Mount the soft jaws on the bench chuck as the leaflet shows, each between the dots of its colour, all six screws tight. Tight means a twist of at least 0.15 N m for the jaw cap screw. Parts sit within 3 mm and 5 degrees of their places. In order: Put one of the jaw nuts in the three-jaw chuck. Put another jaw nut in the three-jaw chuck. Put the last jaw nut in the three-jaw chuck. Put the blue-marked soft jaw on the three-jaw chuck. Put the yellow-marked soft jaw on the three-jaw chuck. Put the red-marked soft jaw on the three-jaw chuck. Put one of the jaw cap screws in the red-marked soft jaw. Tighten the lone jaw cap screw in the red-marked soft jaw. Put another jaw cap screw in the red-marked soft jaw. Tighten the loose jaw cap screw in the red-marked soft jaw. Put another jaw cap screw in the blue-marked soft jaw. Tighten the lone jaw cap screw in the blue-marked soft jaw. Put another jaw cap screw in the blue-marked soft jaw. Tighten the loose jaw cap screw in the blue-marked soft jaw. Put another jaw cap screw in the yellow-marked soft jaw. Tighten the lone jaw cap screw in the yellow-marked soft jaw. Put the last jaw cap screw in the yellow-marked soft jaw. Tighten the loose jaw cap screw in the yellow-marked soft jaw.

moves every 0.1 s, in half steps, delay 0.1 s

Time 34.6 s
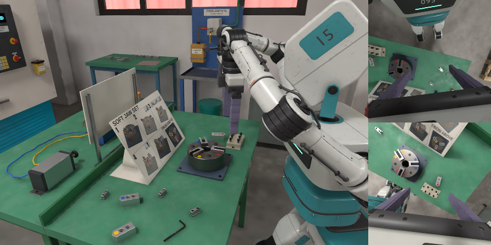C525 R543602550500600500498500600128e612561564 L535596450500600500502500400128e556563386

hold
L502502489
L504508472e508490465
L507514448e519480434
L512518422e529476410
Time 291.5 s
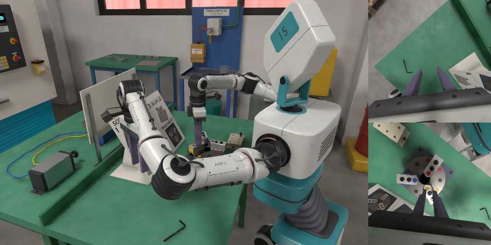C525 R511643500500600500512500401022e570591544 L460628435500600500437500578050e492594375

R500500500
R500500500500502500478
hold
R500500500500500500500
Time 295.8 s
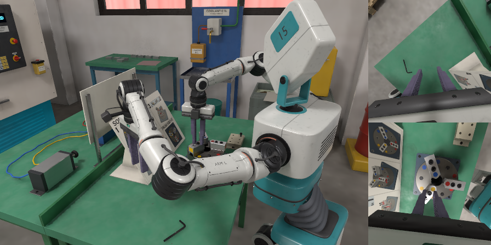C525 R511643500500600500597500477022e578566534 L460628435500600500437500578050e492594375

R499500502500394500500
R499500502500390500500e493522519
R500500500500390500500
R501500498500390500500
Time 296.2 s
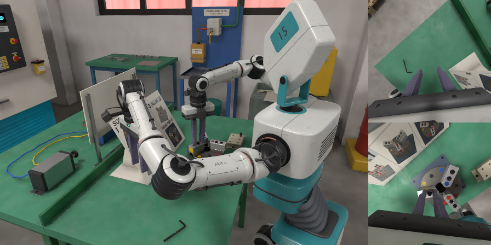C525 R511643501500600500589500546022e577570538 L460628435500600500437500578050e492594375

R502500501500390500500e492522512
R502500501500390500500
R500500500500390500500e493518507
R500502500500390500500
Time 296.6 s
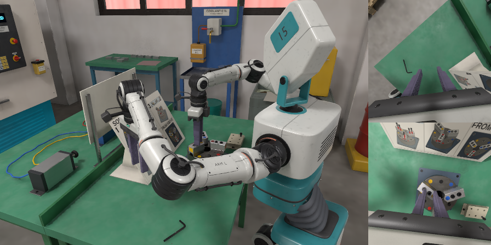C525 R511643500500600499525501597022e575575541 L460628435500600500437500578050e492594375

R498500499502390501500
R500500500502390501500e492518505
R500500500500390500500
R500500500500390500500
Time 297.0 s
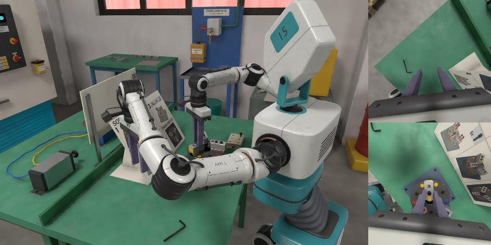C525 R511643501500600500445500584022e574580543 L460628435500600500437500578050e492594375

R500500500500390500500e493514503
R500500500500390500500
R500500500500390500500
R500502500502390501500e496514502
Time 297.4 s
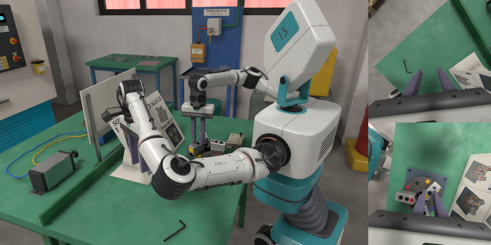C525 R511643501500600499401500516022e572584544 L460628435500600500437500578050e492594375

R500500500502390501500
R500500500500390500500
R500500500500390500500e496512502
R500502500500390500500
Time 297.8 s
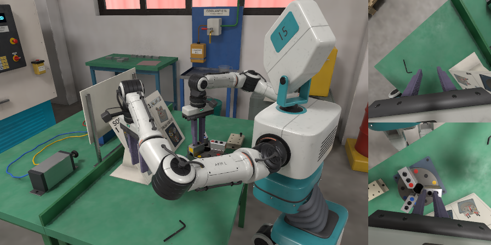C525 R511643501500600500422500438022e571588544 L460628435500600500437500578050e492594375

R500500500500390500500
R500500500500394500500e497508501
R500500500500410500500
R500500500500432500500
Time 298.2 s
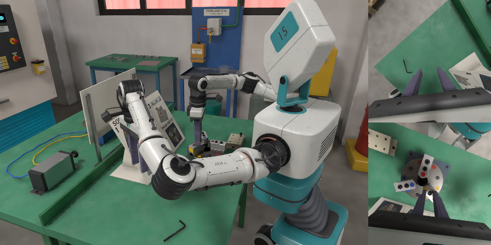C525 R511643501500600500490500400022e570590545 L460628435500600500437500578050e492594375

R498500499500462500500
hold
hold
R500500500500500500478
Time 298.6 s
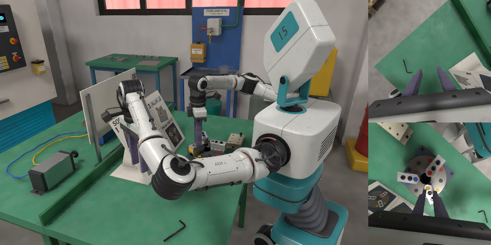C525 R511643500500600500515500401022e570591544 L460628435500600500437500578050e492594375

hold
hold
hold
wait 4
R502500501500546500500
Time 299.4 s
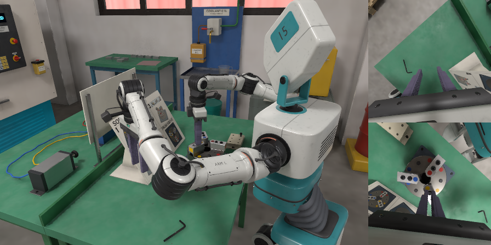C525 R511643500500600500515500401010e570591544 L460628435500600500437500578050e492594375

R502500501500590500500e506488502
R502500501500606500500
R502500501500606500500
R500500500500606500500e504484498
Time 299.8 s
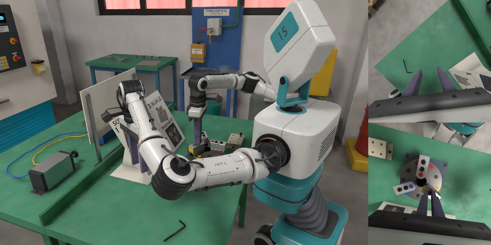C525 R511643500500600500462500407010e571589545 L460628435500600500437500578050e492594375

R500500500500606500500
R500500500500606500500
R500500500500606500500e503482495
R500500500500606500500
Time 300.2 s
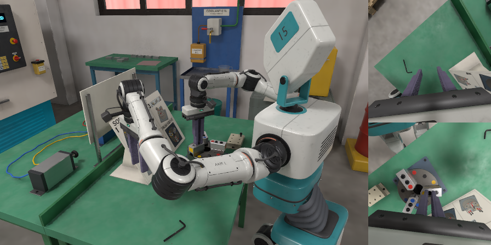C525 R511643501500600500404500472010e572586544 L460628435500600500437500578050e492594375

R500500500500606500500
R500500500500606500500e503484495
R500500500500608500500
R500500500500608500500e504482493
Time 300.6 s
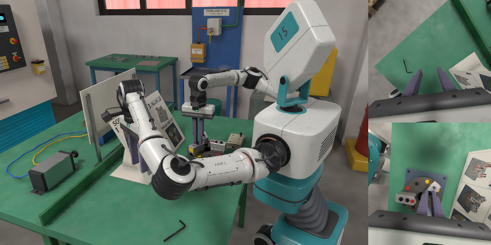C525 R511643501500600500409500541010e573583544 L460628435500600500437500578050e492594375

R500500500500606500500
R500500500500606500500e505480492
R500500500500606500500
R499500502500606500500e505480492
